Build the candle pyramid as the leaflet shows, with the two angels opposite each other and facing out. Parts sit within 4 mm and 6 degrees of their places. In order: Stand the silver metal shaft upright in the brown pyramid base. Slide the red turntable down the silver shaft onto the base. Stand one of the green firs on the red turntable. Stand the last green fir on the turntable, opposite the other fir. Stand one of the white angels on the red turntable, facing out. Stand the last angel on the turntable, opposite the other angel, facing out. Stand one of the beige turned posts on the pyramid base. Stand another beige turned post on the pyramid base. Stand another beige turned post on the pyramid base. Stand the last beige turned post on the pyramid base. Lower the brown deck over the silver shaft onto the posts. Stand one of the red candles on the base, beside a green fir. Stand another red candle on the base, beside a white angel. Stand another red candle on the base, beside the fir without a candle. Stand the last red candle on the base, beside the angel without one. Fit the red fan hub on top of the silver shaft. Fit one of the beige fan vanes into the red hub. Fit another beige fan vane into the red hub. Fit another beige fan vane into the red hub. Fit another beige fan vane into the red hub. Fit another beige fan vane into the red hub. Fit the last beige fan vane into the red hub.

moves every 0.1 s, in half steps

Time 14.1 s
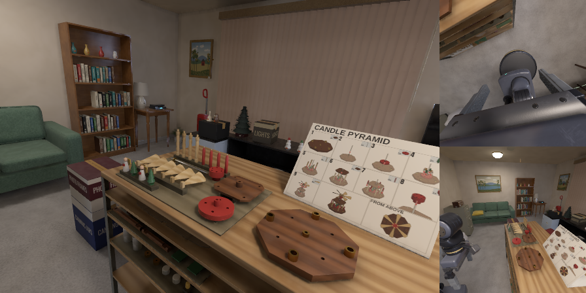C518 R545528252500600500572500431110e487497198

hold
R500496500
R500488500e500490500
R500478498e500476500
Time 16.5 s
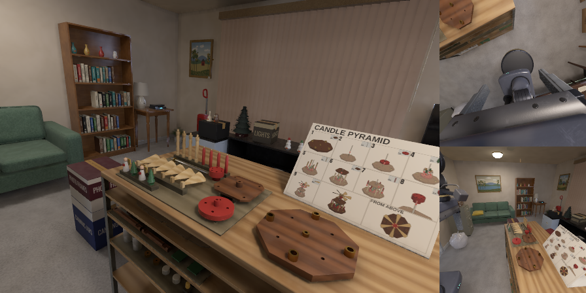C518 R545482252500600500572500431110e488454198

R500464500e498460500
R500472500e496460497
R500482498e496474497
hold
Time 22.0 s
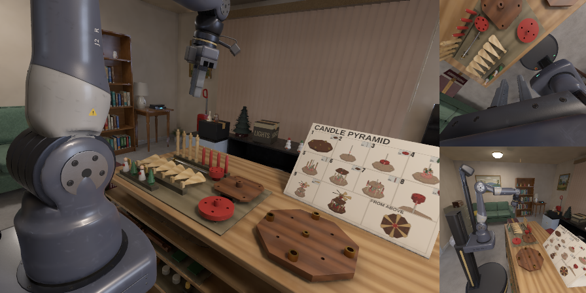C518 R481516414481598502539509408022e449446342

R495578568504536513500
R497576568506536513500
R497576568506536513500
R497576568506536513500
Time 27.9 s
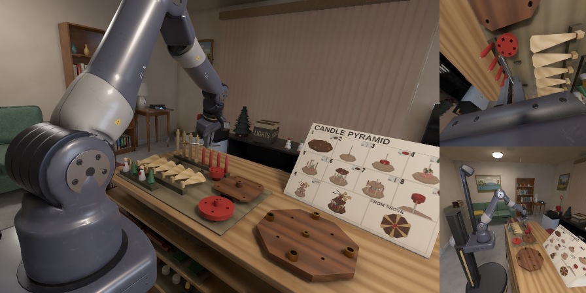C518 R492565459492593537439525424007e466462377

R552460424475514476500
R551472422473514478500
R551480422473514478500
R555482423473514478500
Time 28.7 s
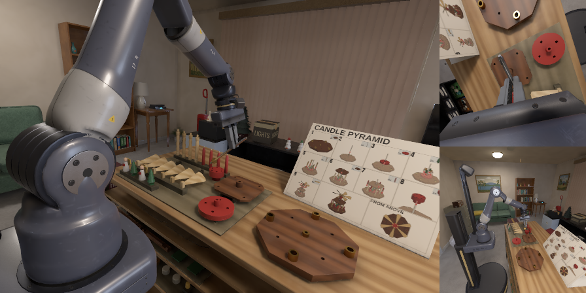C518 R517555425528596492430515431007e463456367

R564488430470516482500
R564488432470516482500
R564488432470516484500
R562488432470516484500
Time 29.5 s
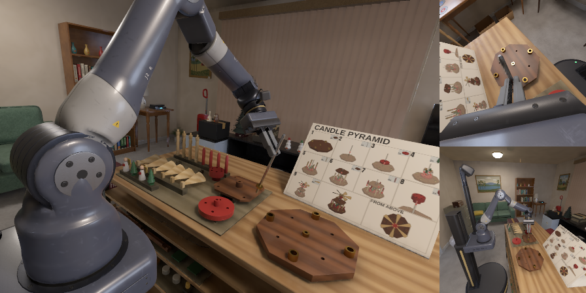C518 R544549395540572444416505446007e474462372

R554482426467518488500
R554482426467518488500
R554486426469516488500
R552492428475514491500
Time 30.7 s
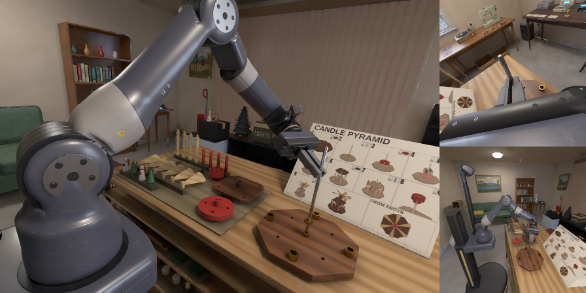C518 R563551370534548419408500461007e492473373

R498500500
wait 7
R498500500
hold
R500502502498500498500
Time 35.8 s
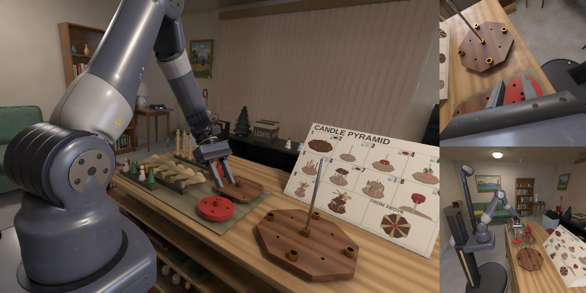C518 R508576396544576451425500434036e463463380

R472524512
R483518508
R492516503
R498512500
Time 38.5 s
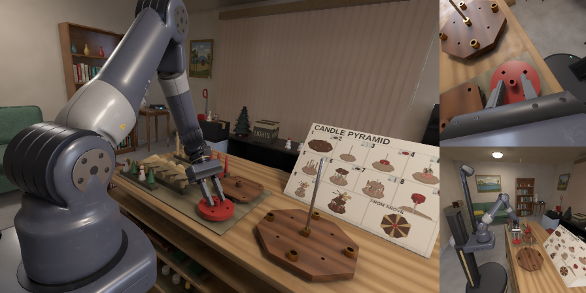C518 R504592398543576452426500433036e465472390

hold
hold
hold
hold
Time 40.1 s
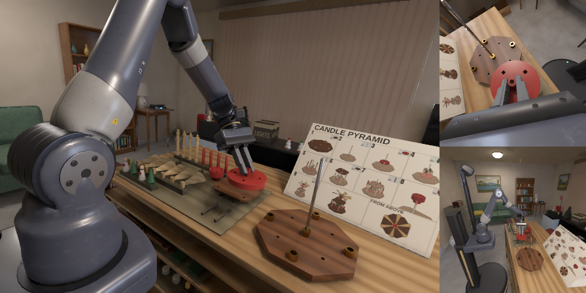C518 R525560390538577448419500442016e468459371

R555416463500510500500
R551414462500510500500
R551414462498512498500
R555414463498512498500
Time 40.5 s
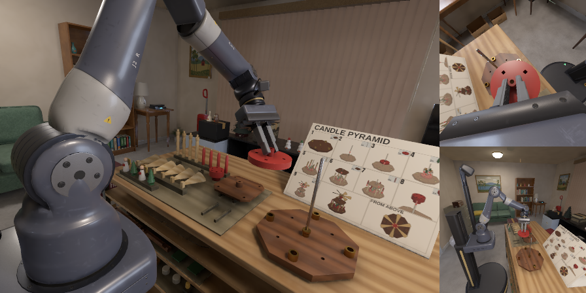C518 R537541382533577445414500449016e469455361

R563422464498512500500
R573432467500512500500
R579450470500512498500
R581470470498512498500
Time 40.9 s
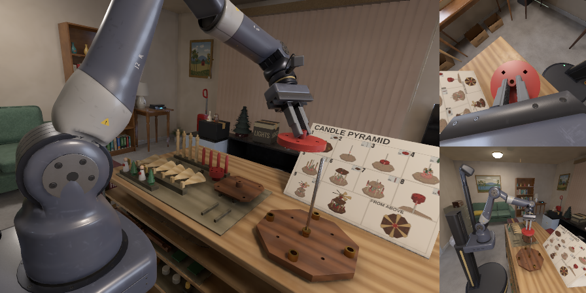C518 R553528376528577442410500457016e474456358

R568490473498510500500
R550508476500506500500
R529516480
R514518486
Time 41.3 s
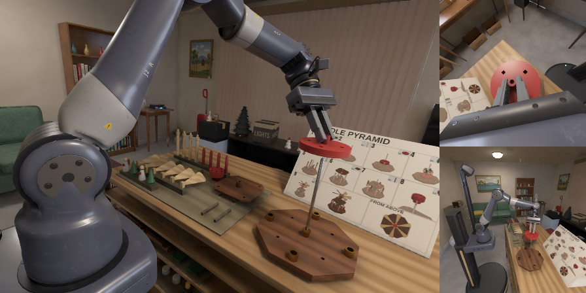C518 R563530371525577441408500461016e482460359

R505516495
R500512498
R498508498
hold
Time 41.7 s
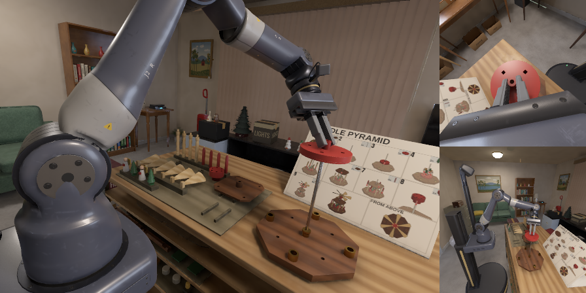C518 R563533371525577441408500461016e483460359

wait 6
R498498500
hold
hold
R498500498
hold
hold
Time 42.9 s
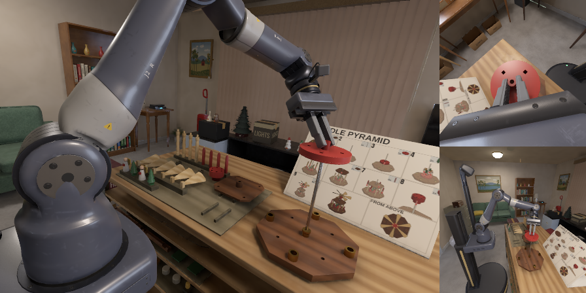C518 R563533371525577441408500461016e483460359

R498500498
R498502498
R498506500
R498510500
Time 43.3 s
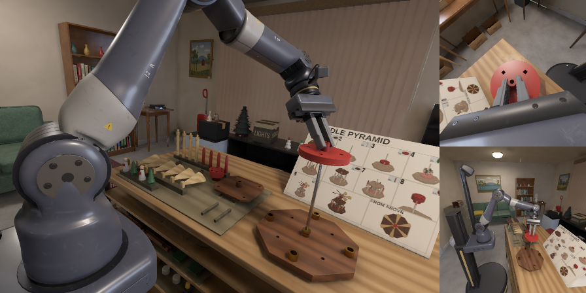C518 R563534371525577441408500461016e483461360

R498512498
R498512498
R500524498
R500542500
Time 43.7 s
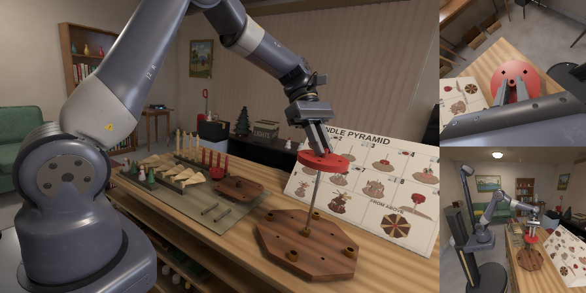C518 R563539371525577441408500461016e484461360

R498560498
R498574500
R498580500
R498580500
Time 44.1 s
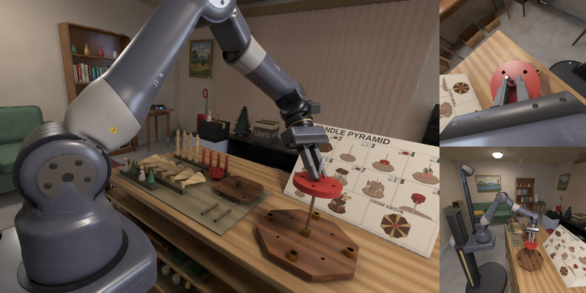C518 R563556371525576441408500461016e489466364

R498580498
R498582498
R500576498
R500570500
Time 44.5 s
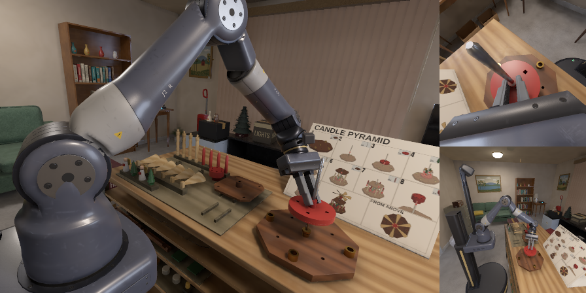C518 R563573371525576441408500461016e495473368

R498556500
R498542498
R498528498
R498520498
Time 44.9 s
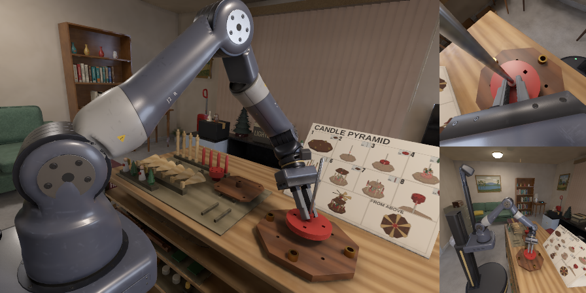C518 R563582371525576441408500461016e499478370

R498514500
R498510500
R498508500
R498506498
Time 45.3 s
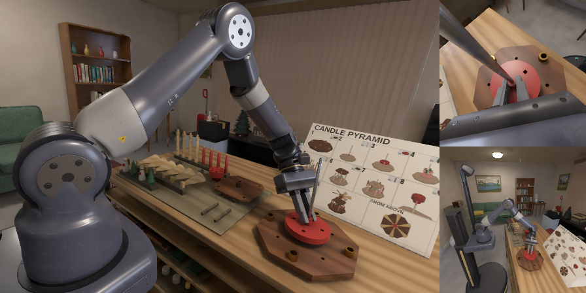C518 R563585371525576441408500461016e500479371

hold
hold
R498500498500500500525
hold
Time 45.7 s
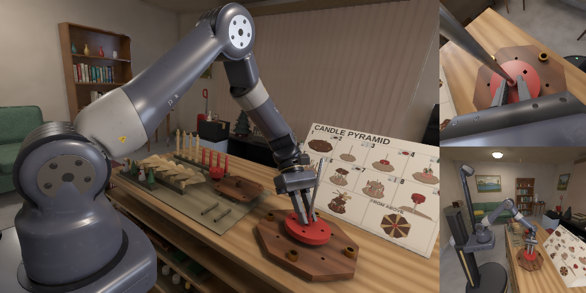C518 R563585371526576441408500461021e500480371

hold
hold
hold
hold
R500494500
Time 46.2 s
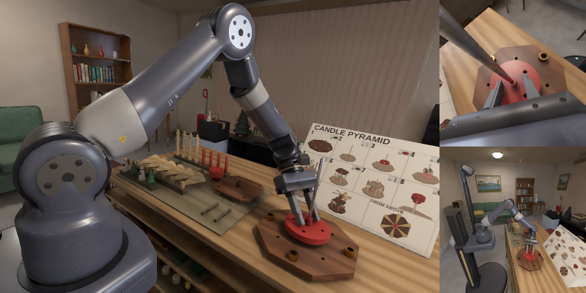C518 R563585371526576441408500461041e500480371

R498486500
R498476500
R498466498
R495462505
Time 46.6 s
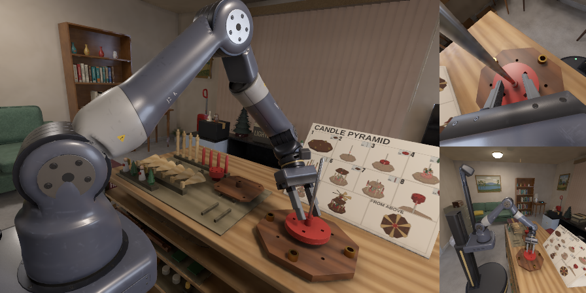C518 R563580371526576441408500461041e498477370

R486462516
R466466530502496500500
R438474540504492503500
R417480545506488503500
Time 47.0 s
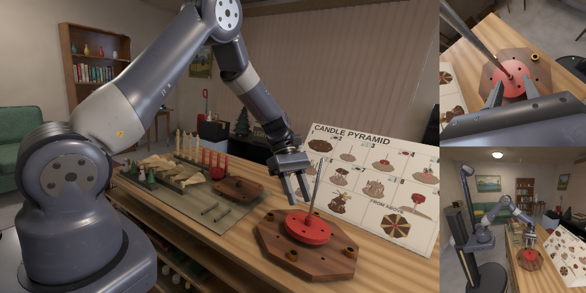C518 R556573377527577443409500458041e492472371

R409488544506484503500
R405494544508482503500
R405498544507482505500
R406498542507480507500
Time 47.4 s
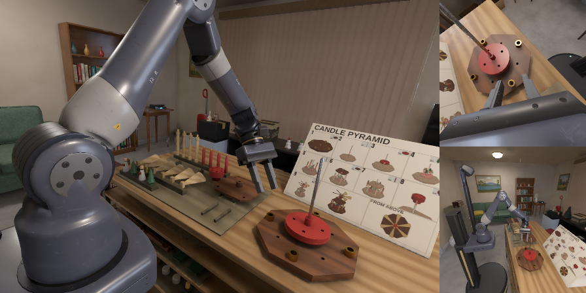C518 R535572387532581451416501446041e478464372

R406498542509480507500
R404498542509482507500
R406498542507482507500
R403498544507480507500
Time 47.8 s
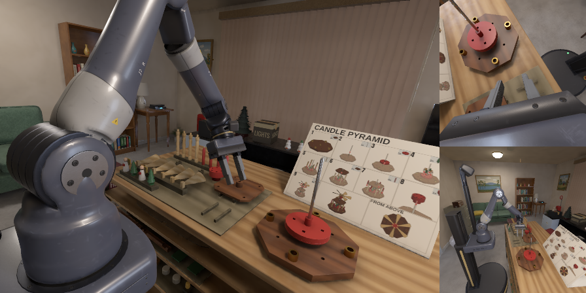C518 R515572397535585460425500434041e466459372

R403498544507480507500
R405498544507482507500
R407498544507482507500
R405498544507480509500
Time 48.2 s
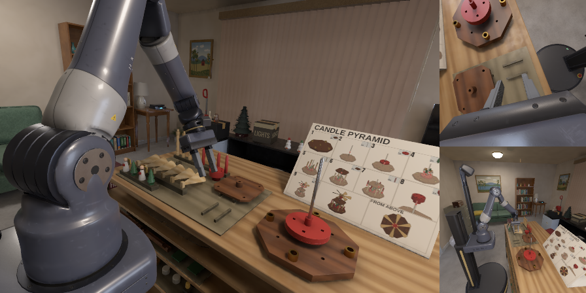C518 R494571407537588470435501424041e455456372

R403498544505480509500
R405498544505480509500
R405498544505482509500
R403498544505482509500
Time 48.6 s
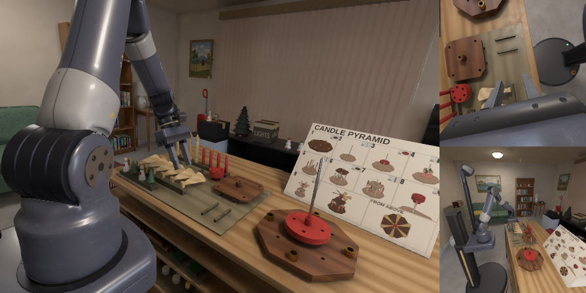C518 R473571416535591478448500415041e446455372

R403500546505480509500
R412504543505482509500
R420508540505486509500
R435514532503492506500
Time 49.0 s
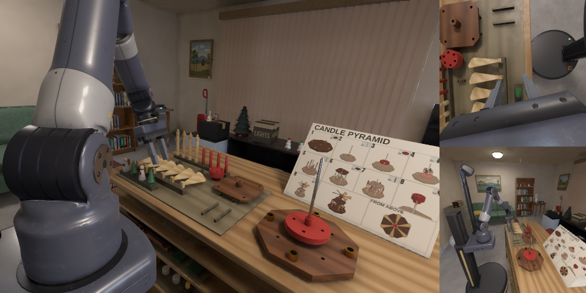C518 R453572426533593486459500409041e438457375

R452516526
R470516516500498502500
R483514510
R491514505
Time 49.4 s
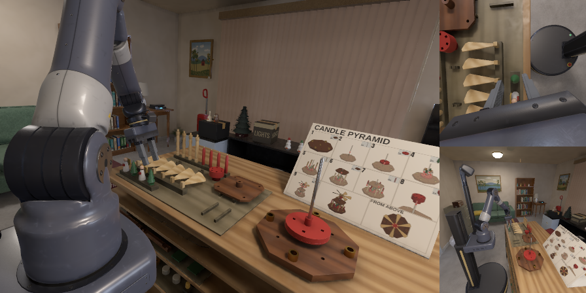C518 R445575430532594487461500408041e435460380

R498512502
R500508500
hold
hold
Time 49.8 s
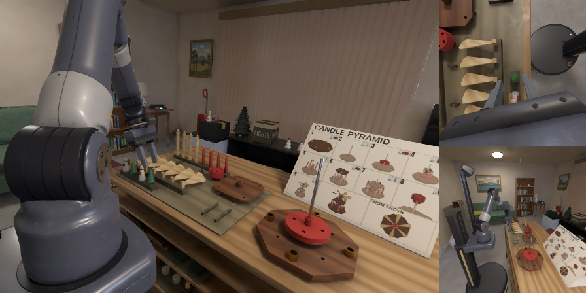C518 R444577431531594487461500408041e434461381

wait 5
R503498496
hold
R502500498
hold
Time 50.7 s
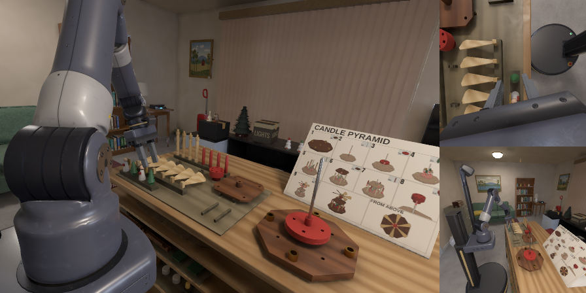C518 R445577431531594487461500408041e434461381

hold
R502514498
R502530498
R502544498
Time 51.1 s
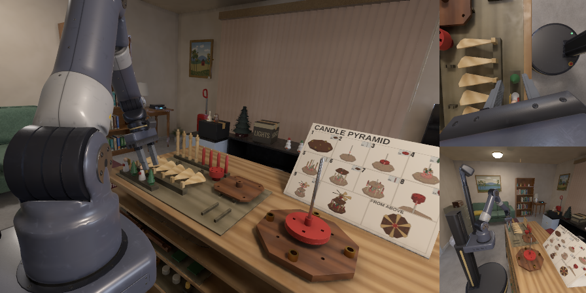C518 R445581431531594487461500408041e434462383

R500550498
R500546498
R500538498
R502528498
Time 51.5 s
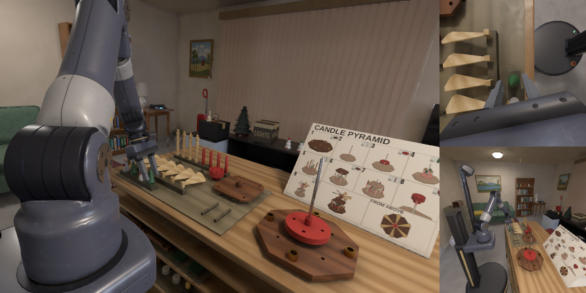C518 R445591431531594487461500408041e433467390

R502520498
R500514498
R500510498
R500506498
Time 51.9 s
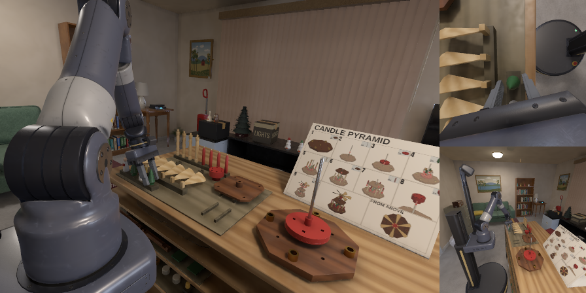C518 R445595431531594487461500408041e433469392

hold
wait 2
R500498498500500500481
hold
hold
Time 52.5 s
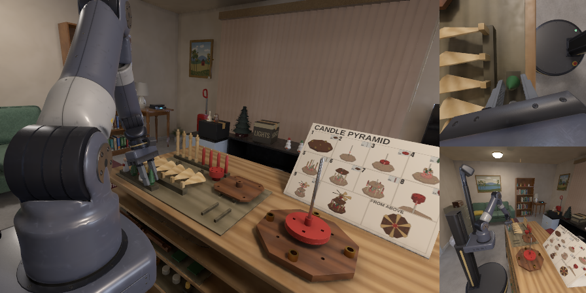C518 R445595431531594487461500408032e433470392

hold
hold
hold
R502494498
R500486498
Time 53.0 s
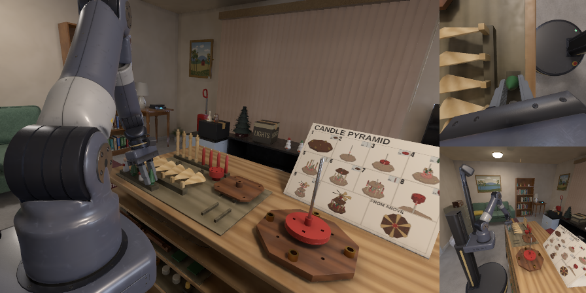C518 R445594431531594487461500408026e433469392

R503478496
R507472493
R520468488500502500500
R539470479500504500500
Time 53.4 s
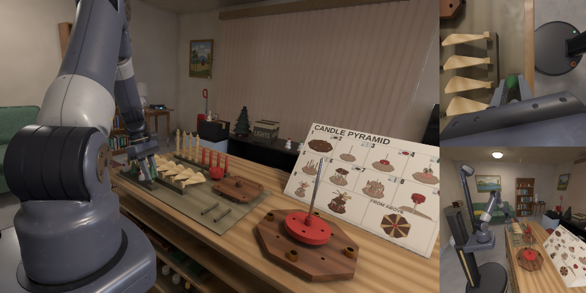C518 R446589430531594487461500408026e435466388

R558474471500510500500
R575476464500520500500
R586480461500528500500
R588486461500534498500
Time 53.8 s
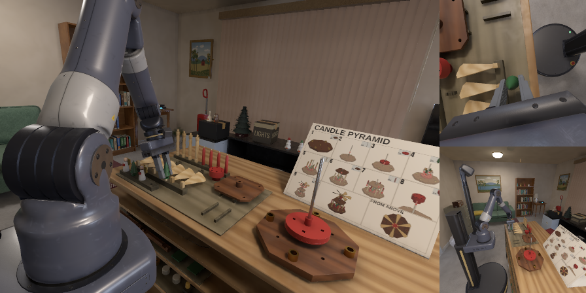C518 R462584423528594483448500414026e444461382

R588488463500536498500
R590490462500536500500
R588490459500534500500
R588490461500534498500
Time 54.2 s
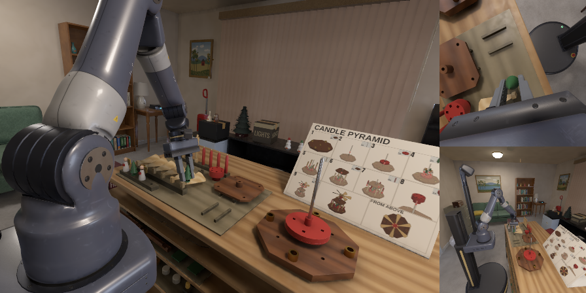C518 R481582415523594476427500431026e455460379

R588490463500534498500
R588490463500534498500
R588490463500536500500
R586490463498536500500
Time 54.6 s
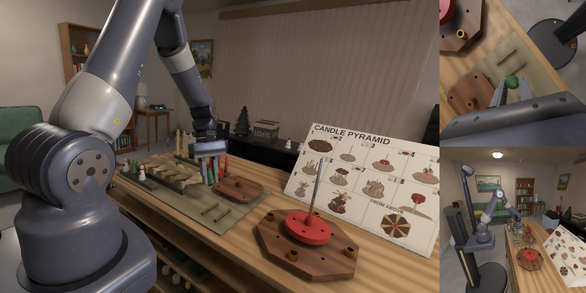C518 R500580407515594471412500453025e466461375

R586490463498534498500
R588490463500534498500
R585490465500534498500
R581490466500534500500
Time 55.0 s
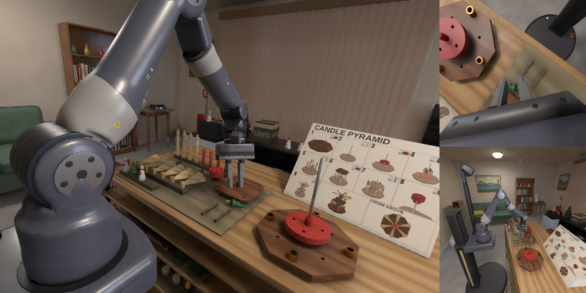C518 R519578399508594467402500478022e477463372

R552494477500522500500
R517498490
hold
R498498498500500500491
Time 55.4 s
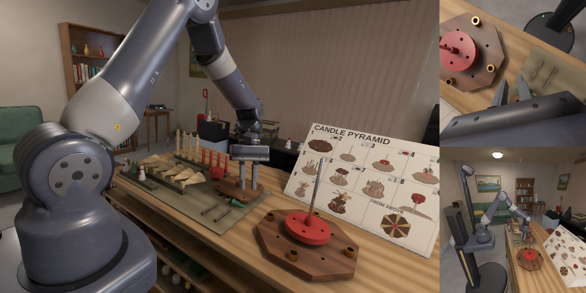C518 R526577396504594467401500488022e481465371

R496502503502496502500
R492504511506490503500
R490504517509482505500
R488504517511476508500
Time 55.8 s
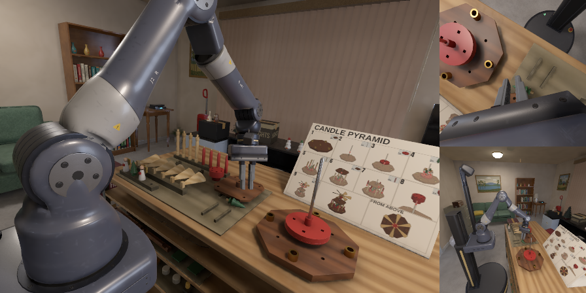C518 R525578399504595471402498481013e480464371

R488504515513472508500
R488504515513470510500
R488504515513470512500
R488506517513470512500
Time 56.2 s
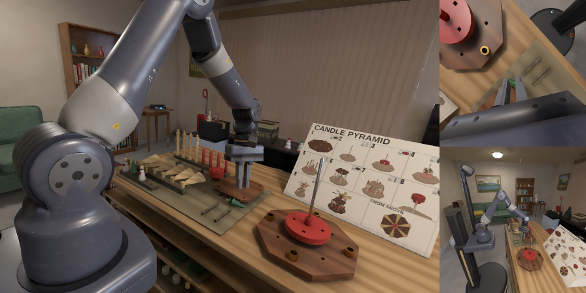C518 R522579402502598480409494459013e479463370

R488504517513470512500
R488504517510470513500
R488504515508470513500
R488504513508470513500
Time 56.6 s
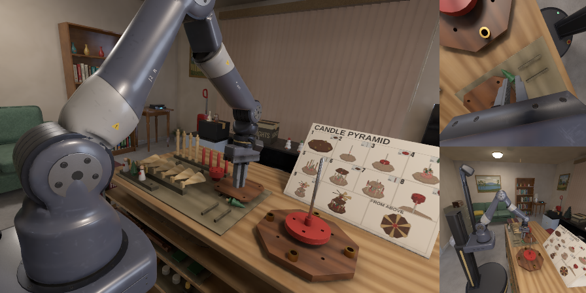C518 R520580406497599488422490439013e480463370

R486504512508470515500
R486504512508470515500
R486504512506470515500
R486502512504470515500
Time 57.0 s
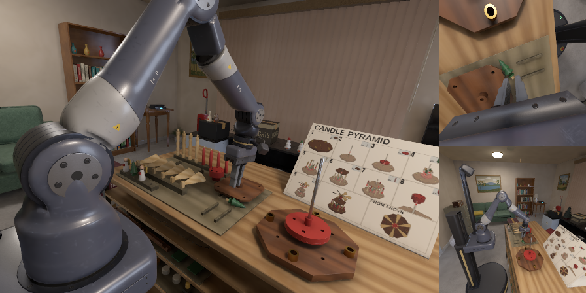C518 R517582409488599491439486422013e482465371

R486504512504470517500
R486508512504470517500
R489516511502472514500
R489524507500474514500
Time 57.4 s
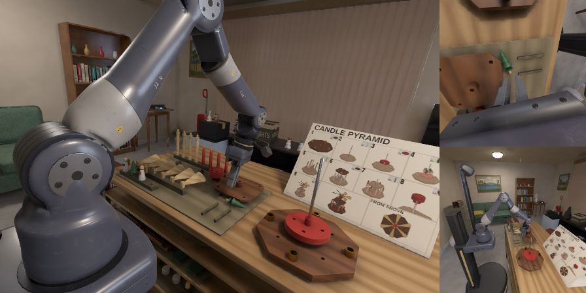C518 R514584412479597490460482410013e484469374

R494524503501482510500
R496522501501492504500
R498516500
R498512498500500500500
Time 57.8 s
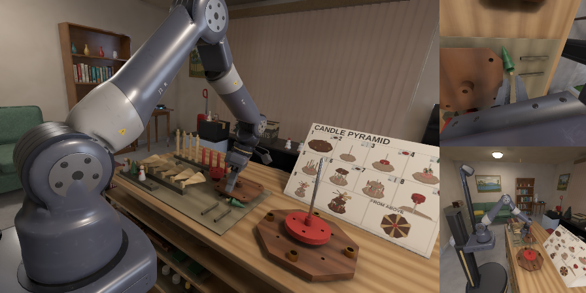C518 R513589413475596488469480407013e487472377

R500506498
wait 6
R498498498
hold
hold
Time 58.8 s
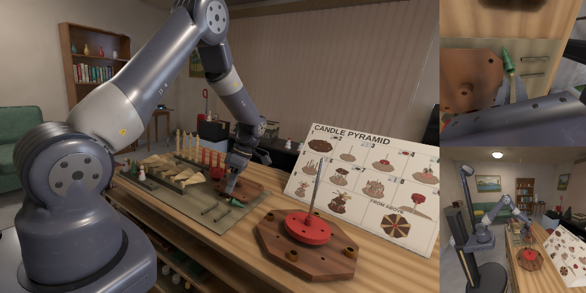C518 R513589413475596488469480407013e487473378

R495514495500498500500
R491528495
R491528495
R493522495
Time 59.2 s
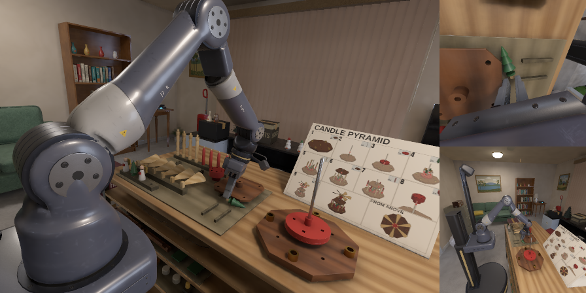C518 R512594412475596487470480407013e488475379

R495518495
R495514495
hold
hold
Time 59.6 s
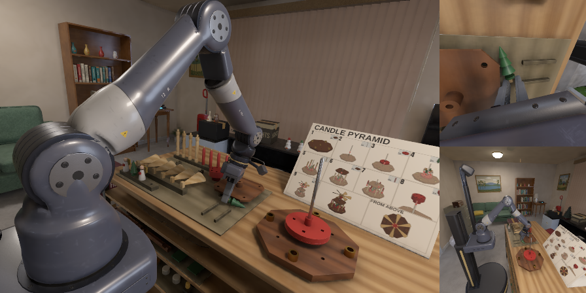C518 R511597412475596487470480407013e489476380

hold
R500500500500500500493
hold
R500498498
